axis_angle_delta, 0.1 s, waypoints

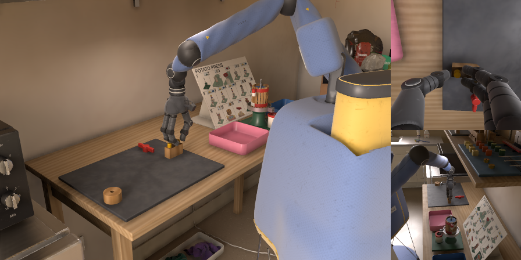R 507 317 76, 0 0 -100, -42 91 1, 26, tips 0 -25 177, 15 23 178, -15 23 178. Base. Camera -750 775 645, 85 -36 -37, -39 -92 0

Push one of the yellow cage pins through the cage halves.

position: -0.1 -0.2 -0.2; rotation: -0.44 -0.30 -0.85 0.9; gripper: 2.7; thumb: 0.0 -0.1 0.0; index: 0.0 0.1 0.1; middle: 0.0 0.2 0.1
base: 0.0 0.0 0.0
